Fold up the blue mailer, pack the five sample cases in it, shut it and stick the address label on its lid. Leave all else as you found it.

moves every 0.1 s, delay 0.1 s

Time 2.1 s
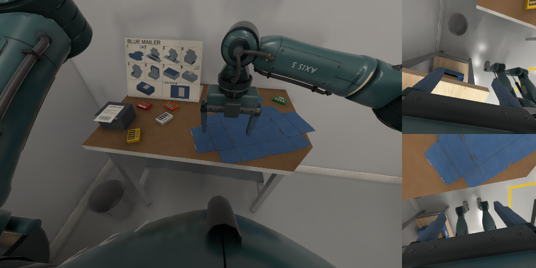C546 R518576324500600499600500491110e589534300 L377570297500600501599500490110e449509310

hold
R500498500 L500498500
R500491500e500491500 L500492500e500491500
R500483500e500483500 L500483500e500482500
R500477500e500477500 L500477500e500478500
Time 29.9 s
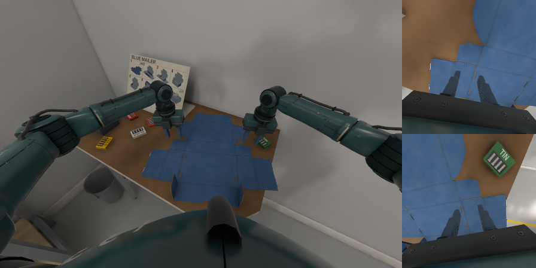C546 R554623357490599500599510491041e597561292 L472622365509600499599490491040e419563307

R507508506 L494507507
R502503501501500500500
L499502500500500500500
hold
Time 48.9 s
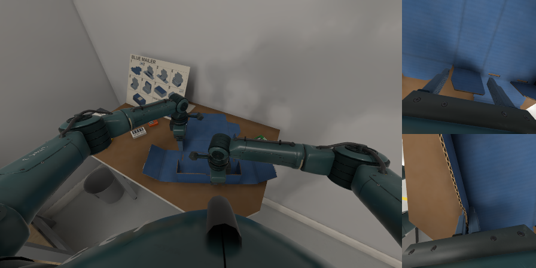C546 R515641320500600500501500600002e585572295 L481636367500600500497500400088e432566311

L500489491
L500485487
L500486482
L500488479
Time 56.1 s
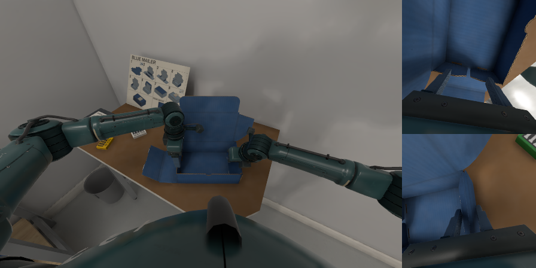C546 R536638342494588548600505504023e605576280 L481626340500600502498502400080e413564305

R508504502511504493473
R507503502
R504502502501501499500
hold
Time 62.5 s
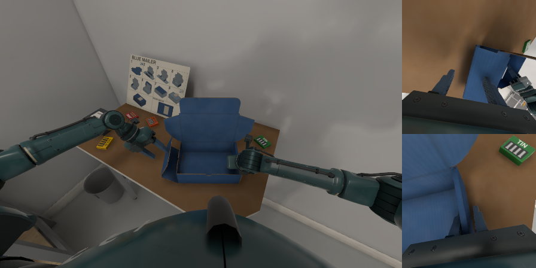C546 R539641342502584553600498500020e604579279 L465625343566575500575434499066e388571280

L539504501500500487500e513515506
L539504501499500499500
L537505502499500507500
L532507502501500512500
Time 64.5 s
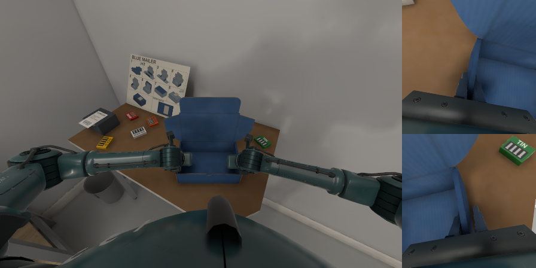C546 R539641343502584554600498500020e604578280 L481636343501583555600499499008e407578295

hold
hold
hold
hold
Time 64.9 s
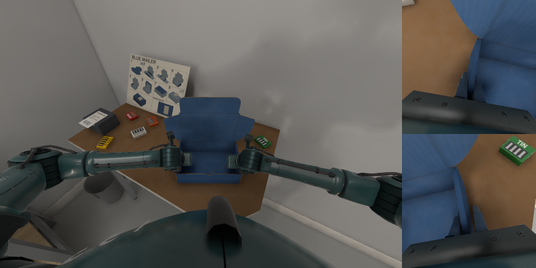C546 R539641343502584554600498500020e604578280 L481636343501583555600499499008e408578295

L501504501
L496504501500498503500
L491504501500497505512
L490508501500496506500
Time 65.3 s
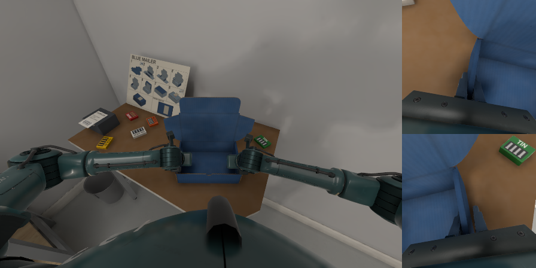C546 R539641342502584554600498500020e603578280 L480636343500583555600500500014e407578295

L491513501499496506500
L494516501499497505500
L494518501499497505500
L494521501
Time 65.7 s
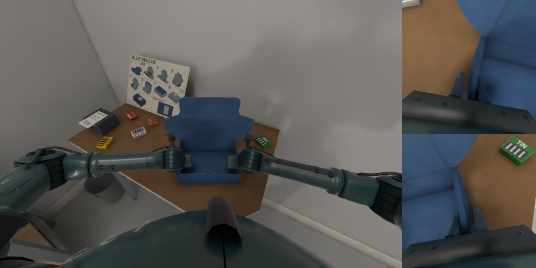C546 R539641343502584554600498500020e603579280 L479639344494583555600505503021e410579296

L494522501500498504500
L494522501
L494520501
L497516501501499501500
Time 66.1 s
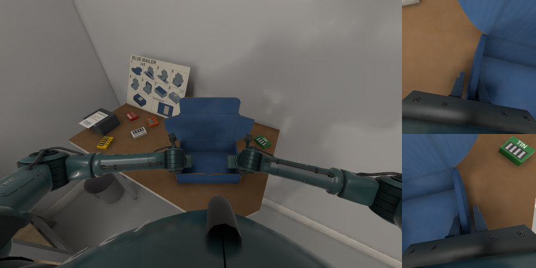C546 R539641343502584554600498500020e603579280 L479640344494584554600505503021e410580296

L500512502501501499500
L500510502502501499500
hold
hold
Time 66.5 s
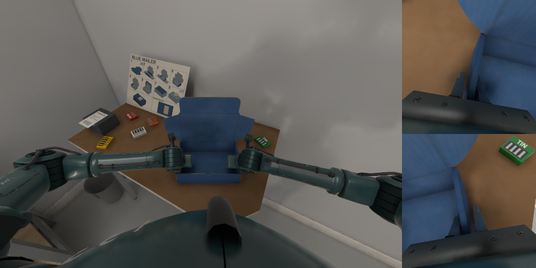C546 R539641343502584554600498500020e603579280 L480639343498585553600502501020e409579295

R502497502501500499504e502495501 L498497502502499502504e500497501
R502482502500500500510e505489503 L498482502501499501510e498491504
R500467500495500501500e505483507 L499468500496499500500e496484507
R499460494488500501500e503479511 L500461493488500499500
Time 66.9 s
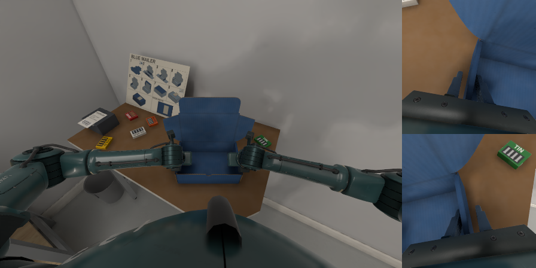C546 R539633342502587550600498500030e605574280 L480632342497586550600502502030e408576296

R498458492484500502500e501476513 L501458492484501498500
R498460493484500502500 L501460493483501498500
R498475495489499502500 L501475495489501499500
R499493498
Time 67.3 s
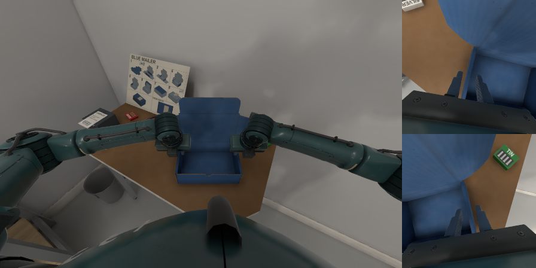C546 R539618339500595532600500500030e605566285 L480617339500595532600500500030e407568300

R500501500499500500500
hold
hold
L500501500
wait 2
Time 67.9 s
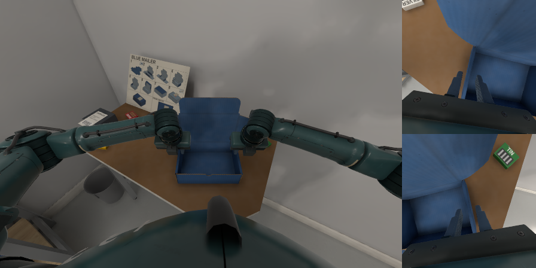C546 R539618339500595531600500500030e605566285 L480617339500595531600500500030e407568300

R500501499
R499501498 L499501499
hold
R500501500
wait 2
R524500496500500500540 L476500495503499500540
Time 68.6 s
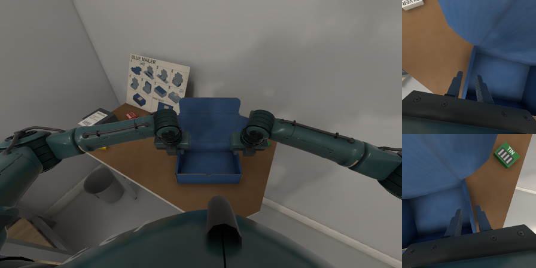C546 R538619339500595531600500500030e605566285 L480617339500595531600500500030e407568300

R549500492500500500540 L451500490506499500540
R560500490500499500540 L440500489507499500540
R558500494500499500532e535485464 L443500496507499500540
R556502507e525486472 L450501515505493501534
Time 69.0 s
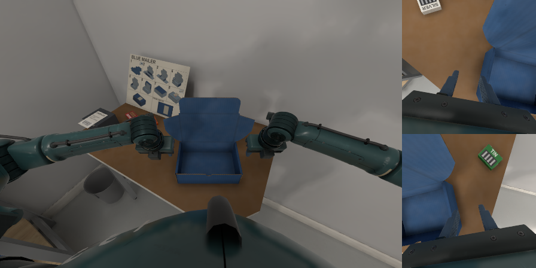C546 R561619336499595531600500501058e620562271 L457617336500591540600500501061e387563285

R551503521500499500500e514490484 L457502535503487501500
R538504534500494500500 L464503547501484500500
R523503545500488500500 L468502551500484500500e509498513
R509502553500482499500 L470502552500484500500e513498517
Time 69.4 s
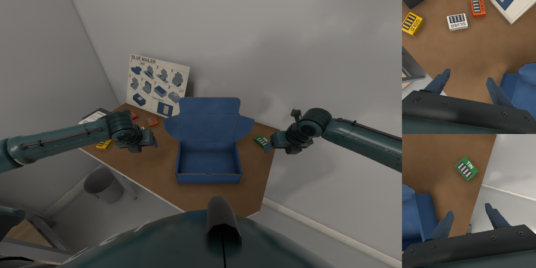C546 R578620350496595531599501510072e622559270 L441618354490591541597500522086e386561284

R501503556500478499500 L471502552500484500500
R497503554501477500500 L474502548500486500500
R497503550501479500500 L476502544501487500500
R497502537501485499500 L476501544501487500500
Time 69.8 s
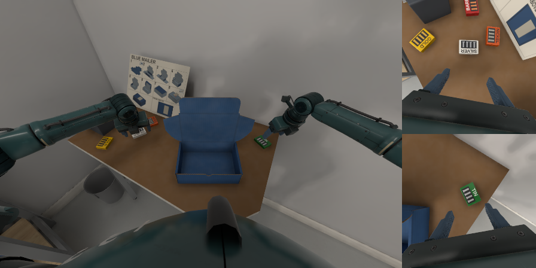C546 R578621370488595528593501538072e608561285 L430619372483591538591500541086e394562292

R497502518501492499500 L474501548501486501500
R499502504 L479502538501488501500
R500502500 L490502518
L498502504
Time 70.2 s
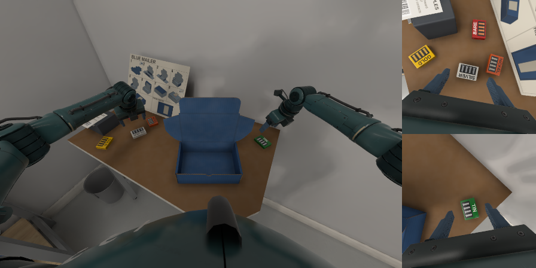C546 R577622377485595527588500547072e603561289 L420620389476591535582500557086e404563300

L500501501500500500500
hold
hold
hold
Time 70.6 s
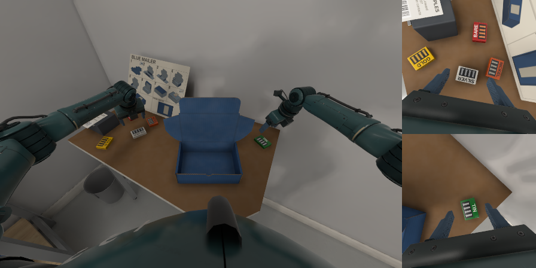C546 R577622377485595528588500547072e603561289 L420620390476591535582500557086e405563301

hold
R500520496500498500500 L501520500500501500506
R499539493500495500500 L501539500500502500500
R499546495 L500547500500502500500
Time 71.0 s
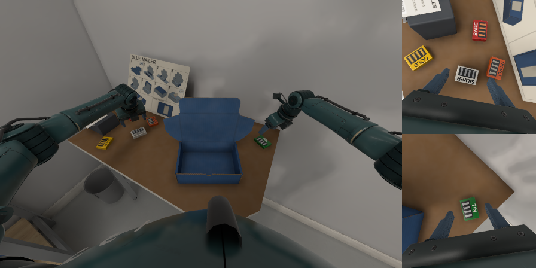C546 R577630375485595527586500550072e602565288 L421629390476591535583500556092e407566301

R499540499500499500468 L499540501501501500468e512513501
R500528499500500500500 L499527500e509508502
R500514499 L500514500
R501505500
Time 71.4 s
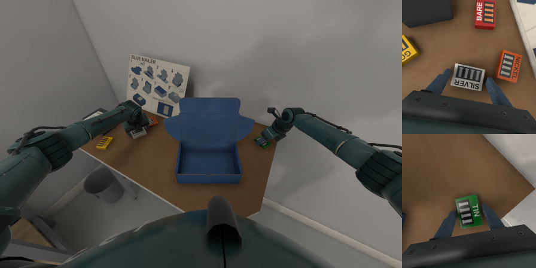C546 R577643374484595527586500551051e598570288 L421641390477590536584500555072e411570301

R500501500 L500501500
L501501500
hold
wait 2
R500475496e516487495 L501475500
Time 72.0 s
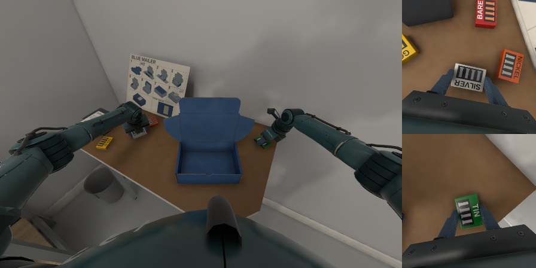C546 R577643375484595527586500551049e598570288 L421641390476590536584500555069e411570301

R500451489500501500500e530477490 L502451498
R501445477500506500500 L506443488500503500500
R502458465500513501500 L514455473499507500500
R503475455500523501500 L523474459499512500500
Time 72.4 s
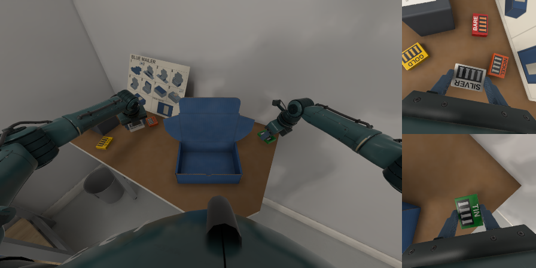C546 R577625368486595528589499546049e613561280 L423623386478590537586500552069e400563297

R502488447499529501500 L529490449500515500500
R495494445499528500500 L532498443500517500500e472495475
R485494449499523500500 L532499441499517500500
R466496457499513500500 L532499441499517500500
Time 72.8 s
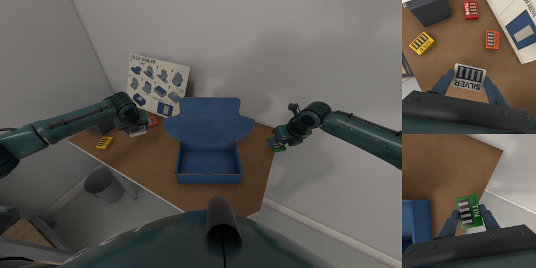C546 R577620346498595531600500509049e623560268 L435618364486590541595500531069e388561287

R449497466e493505509 L533499442499517500500
R438499478e480509525 L533499442499517500500
R434499490e469513534 L530499445499516500500
R432500494500500501500e461515537 L519501465499510500500
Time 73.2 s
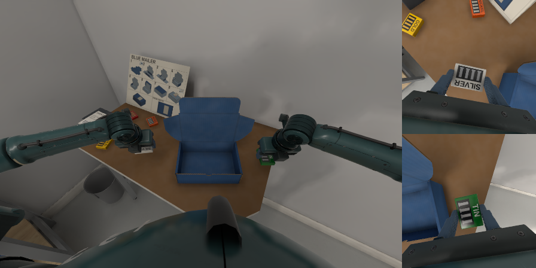C546 R555619333500595531600500501049e615564276 L449617339497590543600501507069e383561280

R432500495e456514536 L507502488
R433500496e450513534 L501502499
R437499497e450511529
R461500497e468506517
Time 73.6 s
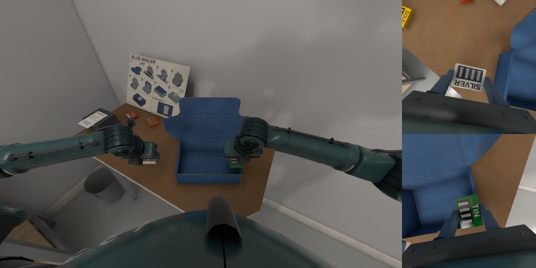C546 R525619331499595531600500501049e595570290 L452618333499591542600501501069e383561280

R486501499
R500501500
hold
L500500500
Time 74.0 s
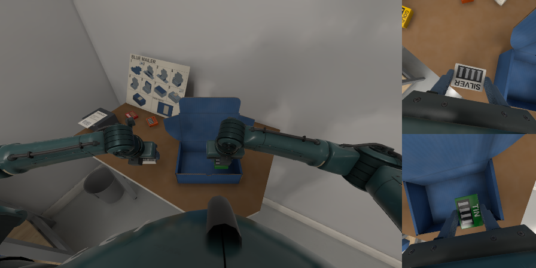C546 R519619330499595531600500501049e592570292 L452618333499591542600501501069e383561280

hold
R500504500
R500522504
R500542507
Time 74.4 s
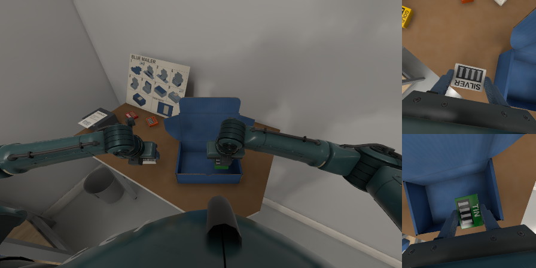C546 R519621331499595531600500501049e591572291 L452618333499591542600501501069e383561280

R500550505
R500546502
R500531501
R500515500500501500510e497503499
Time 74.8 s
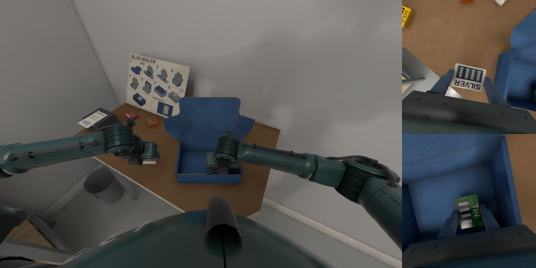C546 R519640332499595531600500501049e589579288 L452618333499591542600501501069e383561280

R500504500500501500509
R500501500500500500500
hold
hold
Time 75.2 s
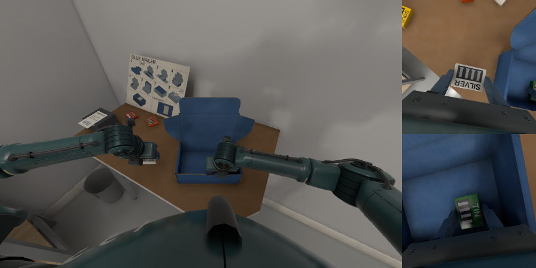C546 R519643333500595531600500501058e589579288 L452618333499591542600501501069e383561280

hold
hold
hold
R500499500
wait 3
R500476499
R501452498500500500520
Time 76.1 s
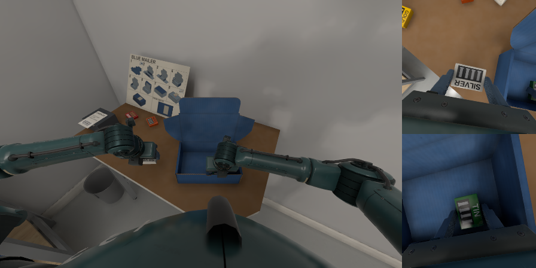C546 R519642332500595531600500501058e589578289 L452618333499591542600501501069e383561280

R508443498
R519449498498500500500e520475503 L504500501
R538466504496500500500e530476494 L525500506
R555484508493500500500 L548501511
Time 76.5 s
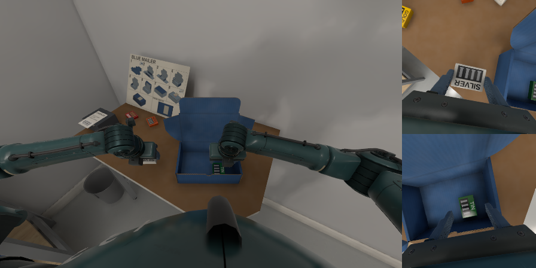C546 R524619332499595530600500501078e598568289 L454618334499591542600500501069e387563283

R564495504493500500500 L560501513
R565498494495500500500 L560501513e552516537
R560499480 L559500512e553512532
R556500469 L559500512e555510527
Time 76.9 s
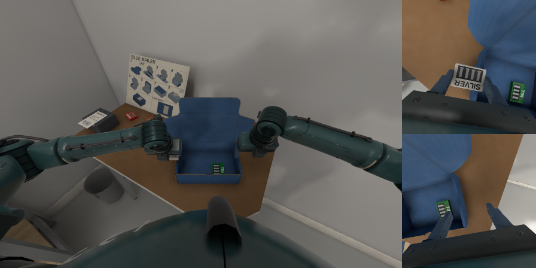C546 R551617332499598522600501501078e617563275 L479618339499591542600501501069e409571299

R555500464501500499500 L560500512e556507522
R555501463 L560501513e557504518
R554501463501500500500 L560501513e558502513
R553501464501500500500 L556505512e555501508
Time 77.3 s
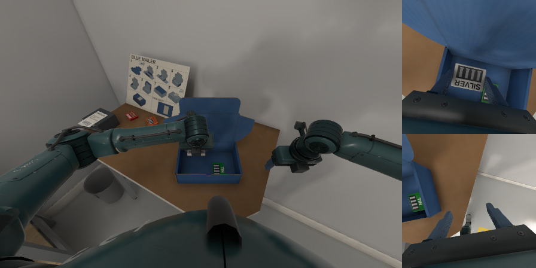C546 R575617317500597523600500501078e632554250 L505619345498591542600501501069e434573308

R554500464 L541520511e540506500
R554501463501500500500 L523538509e524513494
R554501464 L508548505e511517490
R554500464 L501547501e505517490
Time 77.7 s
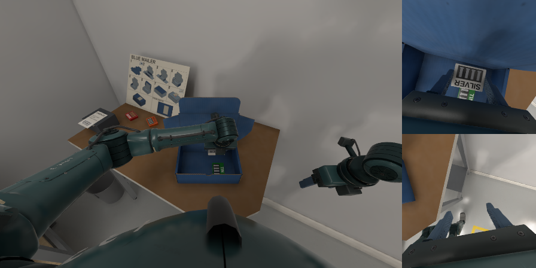C546 R599617302499597525600501501078e637539223 L520629349498591542600501501069e448577307

R555500464501500500500 L499533500
R550501466 L498517500500500499510
R532500479 L498506500500500500509
R512500493
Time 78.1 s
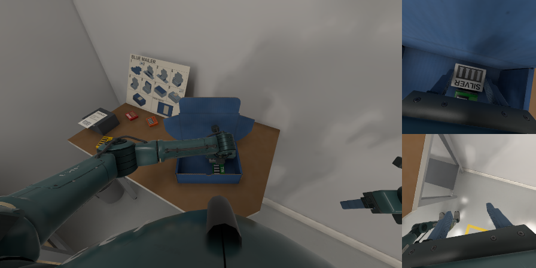C546 R621617287499597526600501501078e633527208 L520641349499590543600500501074e448581305

R501500500500500499500
hold
L499502500500500500500
hold
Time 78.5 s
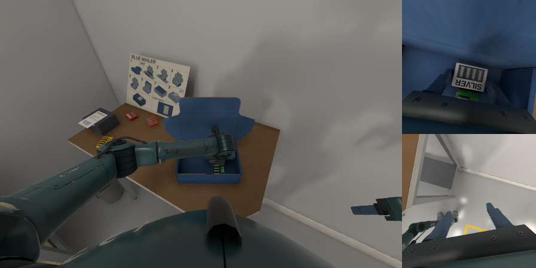C546 R622617286500596526600500501078e633526207 L520641349499590543600500501078e448581305

hold
hold
L500477500
L499452498499500500514
L491442495
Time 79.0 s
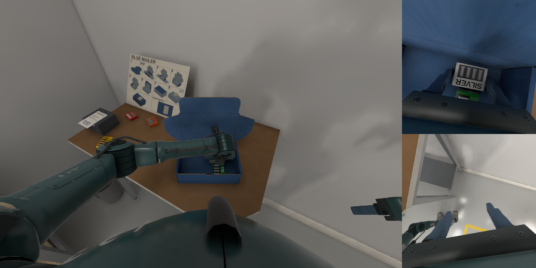C546 R622617286500596526600500501078e633526207 L520634349500590543600500501078e447577306

R500500500 L479449490499500500500e476480510
L459468487495499500500e459486504
L442486485490499500500e446494495
L433496484489500501500e440496488
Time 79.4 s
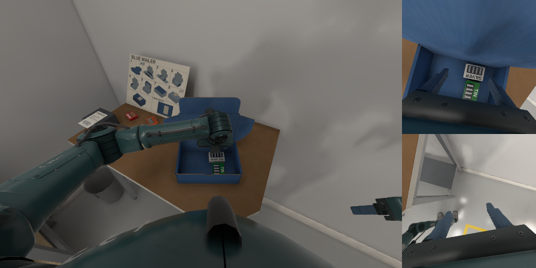C546 R622617287500596526600500501078e633526207 L508617344500592538600500501092e430572308

L432497484490500501500
L432498485490500500500
L432499485490500500500
L431501487493500500500
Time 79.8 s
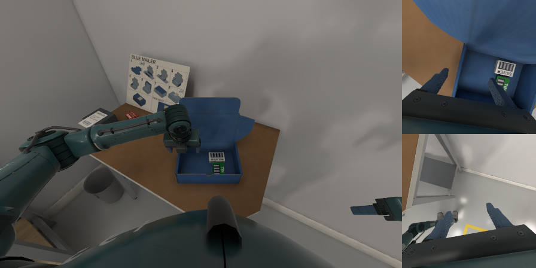C546 R622617287500596526600500501078e633527207 L479616338500597524600500501092e405569298

L434504489495501501500
L448504492497509501500
L465502495498519500500
L478502497498527500500e480485483
